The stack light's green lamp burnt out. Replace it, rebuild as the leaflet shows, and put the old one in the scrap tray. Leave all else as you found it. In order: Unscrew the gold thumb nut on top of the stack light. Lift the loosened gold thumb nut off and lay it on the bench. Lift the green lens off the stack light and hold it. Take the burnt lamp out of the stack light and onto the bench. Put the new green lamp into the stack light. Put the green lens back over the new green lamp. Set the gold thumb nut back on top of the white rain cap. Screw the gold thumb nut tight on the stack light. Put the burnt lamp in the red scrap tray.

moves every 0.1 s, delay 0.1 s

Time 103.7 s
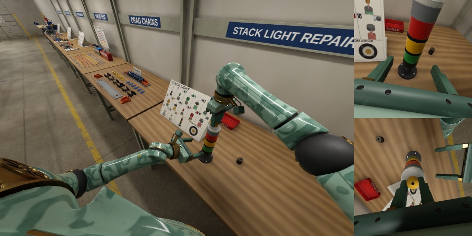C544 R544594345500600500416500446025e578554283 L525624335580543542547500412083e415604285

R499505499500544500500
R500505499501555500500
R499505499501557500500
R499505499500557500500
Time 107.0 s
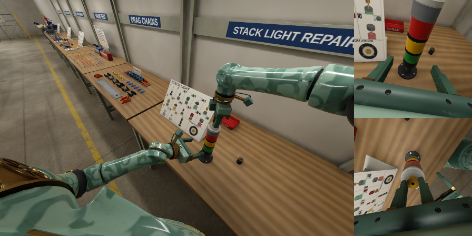C544 R544593345500600500491500400037e578523283 L525624334580543542547500412083e415604284

hold
R500500500500488499500
R499500500500465500500
R500501499500449500500
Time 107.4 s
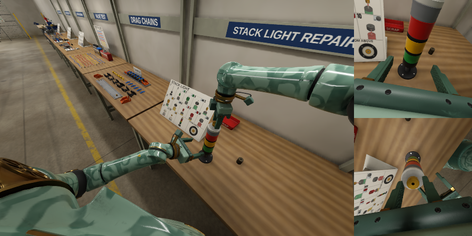C544 R544593345500600500497500400041e578523283 L525624334580543542547500412083e415604284

R500501499499444500500
R500500500499443500500e502510501
R499500500499443500500
R499501499500444500500
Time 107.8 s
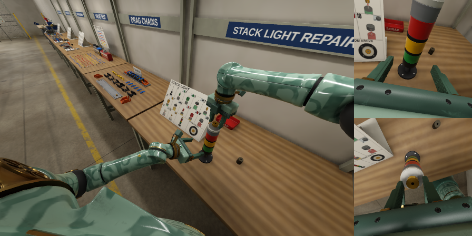C544 R544593345500600500569500427041e580528283 L525624334580543542547500412083e415604284

R500501499500443501500
R501500500499443500500
R500500500499443500500
R498501499499443500500
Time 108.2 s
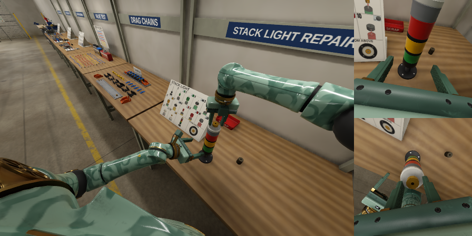C544 R544594345500600500600500502041e581534283 L525624334580543542547500412083e415605284

R499501499500443500500
R500500500500444500500
R500500500500444500500
R500500500500443500500
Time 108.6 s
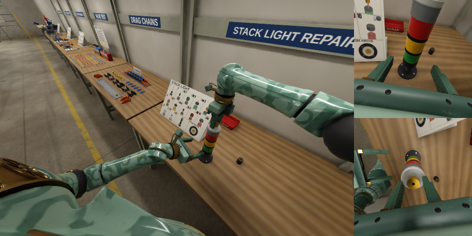C544 R544594345500600500566500575041e582540283 L525624334580543542547500412083e415605284

R500500499499444500500
R499500499499443500500
R499500500500443500500
R500501500500443500500
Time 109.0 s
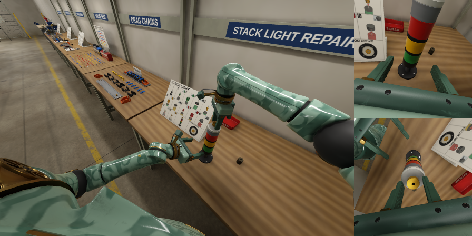C544 R544594345500600500488500599041e581545283 L525624334580543542547500412083e415605284

R500501500500443500500
R500500499500443500500
R500500499500443500500
R500500500500443500500
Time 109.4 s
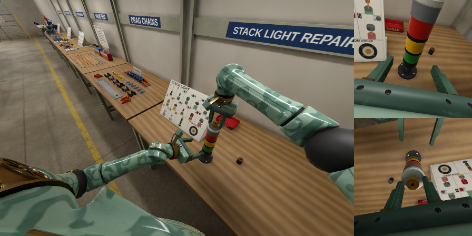C544 R544594345500600500418500558041e580550283 L525624334580543542547500412083e415605284

R499501500499443500500
R499500499499443500500
R500500499500443500500
R500500500500443500500
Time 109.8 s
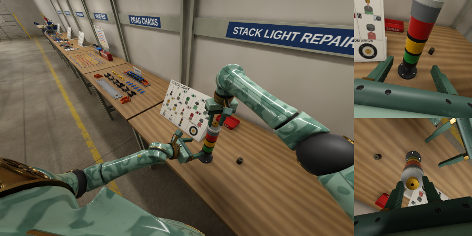C544 R544594345500600500403500478041e578554283 L525624334580543542547500412083e415605284

R500501500500444500500
R500500499500456500500
R500500499500478500500
hold
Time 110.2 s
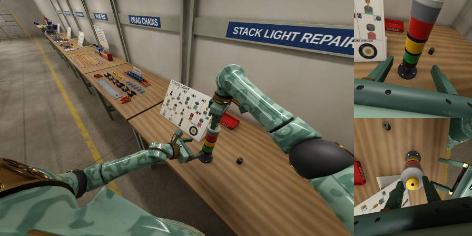C544 R544595345500600500445500416041e576558282 L525624334580543542547500412083e415604284

hold
R500499500500501500460
hold
R499500500500500500500
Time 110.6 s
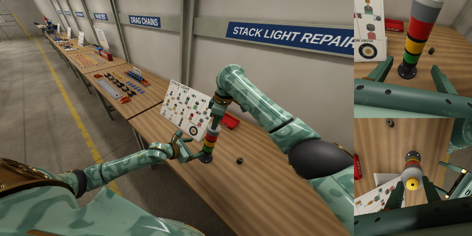C544 R544595345500600500450500413036e576558282 L525624334580543542547500412083e415605284

R499500499
R499500499500512500500
R499500499500535500500
R499500499500551500500
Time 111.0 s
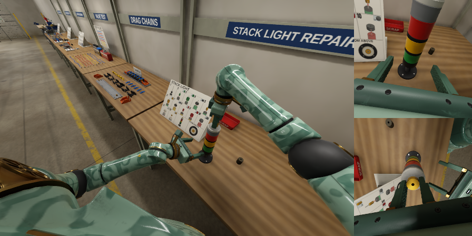C544 R544595345500600500445500417027e576557282 L525624334580543542547500412083e415605284

R499500499500556500500
R499500499501557500500
R499500499501557499500
R499500499500558499500
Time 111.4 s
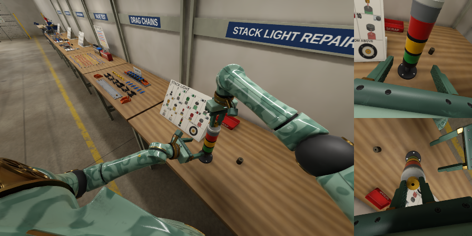C544 R544595345500600500402500479027e578554283 L525624334580543542547500412083e415605284

R499500499500558499500
R499500499500557499500
R499500499500557499500
R499500499500557499500
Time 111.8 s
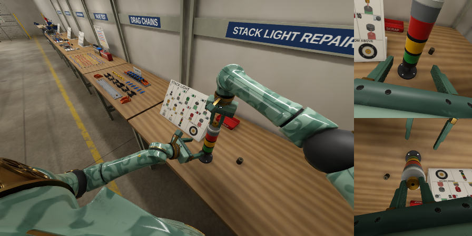C544 R544595345500600500420500560027e580549283 L525624334580543542547500412083e415605284

R499500499500557499500
R499500499500557499500
R499500499501557500500
R499500499501557500500
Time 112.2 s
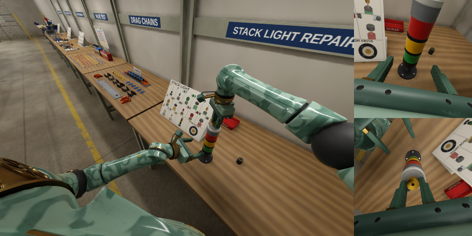C544 R544595345500600500490500600027e581545283 L525624334580543542547500412083e415605284

R499500499500557500500
R499501499501557500500
R500501500501557499500
R500501500500557499500
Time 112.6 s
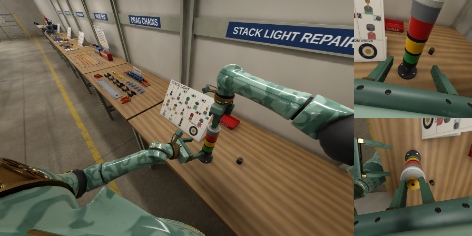C544 R544595345500600500568500574027e582540283 L525624334580543542547500412083e415605284

R500501500501557499500e499485500
R500501500501557499500
R500501500501557499500
R500501500500557499500
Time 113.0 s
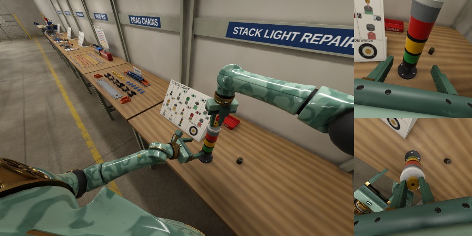C544 R544595345500600500600500500027e581535283 L525624335580543542547500412083e415605284

R500501500500557499500
R500501500501557499500
R501501500501557499500
R501501499500557499500e494486500
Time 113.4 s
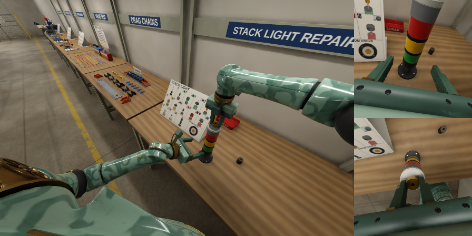C544 R544595345500600500567500425027e580530283 L525624335580543542547500412083e415605284

R501501499500557499500
R501500499500545499500
R501500499500522499500
hold
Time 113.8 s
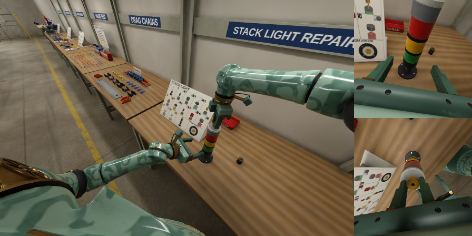C544 R544595345500600500495500400027e578524283 L525624334580543542547500412083e415604284

hold
R501500499500499500515
R501500499500499500514
hold
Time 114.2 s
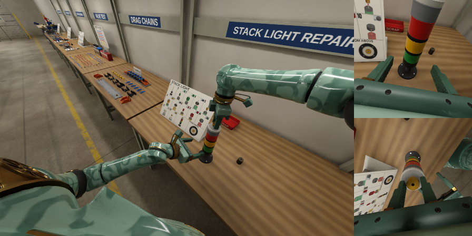C544 R544595345500600500490500400042e578524283 L525624334580543542547500412083e415604284

hold
R499500500500496499500
R500500500500477500500
R500500500500456500500
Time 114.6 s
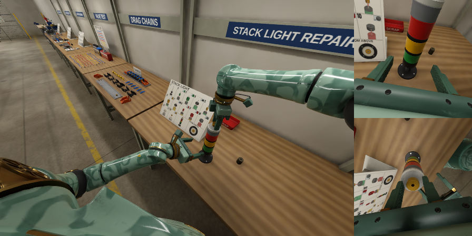C544 R544595345500600500493500400041e578524283 L525624334580543542547500412083e415604284

R500499500500445500500
R499500499499444500500e503510500
R500500499499443500500
R500500500500443500500
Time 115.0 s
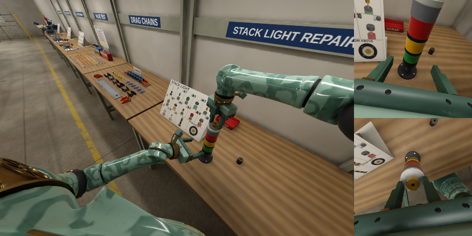C544 R544595345500600500561500421041e580529283 L525624334580543542547500412083e415604284

R500500500500443500500
R500499500499443500500
R500500499499443500500
R499500499499443500500
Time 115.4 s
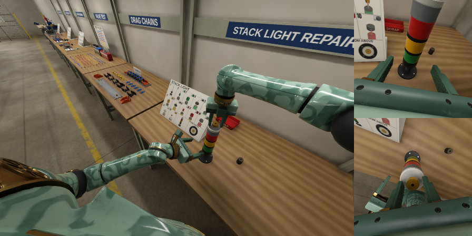C544 R544595345500600500600500491041e581535283 L525624334580543542547500412083e415604284

R499500500500443500500
R500500500500443500500
R500500499499444500500
R500500499499444500500
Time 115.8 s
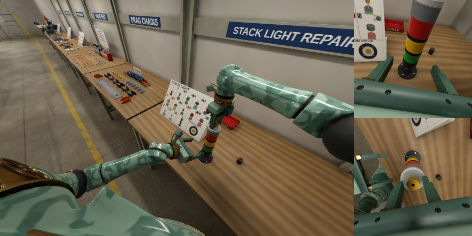C544 R544595345500600500573500569041e582540283 L525624334580543542547500412083e415604284

R499500500500443500500
R499500500500443500500
R500499500500443500500
R500499499499443500500
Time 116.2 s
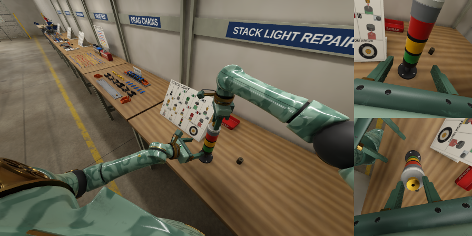C544 R544595345500600500499500600041e581545283 L525624334580543542547500412083e415604284

R500500499499442500500
R500500500500443500500
R500500500500443500500
R500499500500443500500
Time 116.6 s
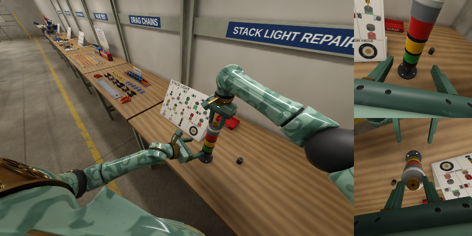C544 R544595345500600500425500566041e580550283 L525624334580543542547500412083e415604284

R500500499500444500500
R499500499500444500500
R499500499499443500500
R499499500499442500500
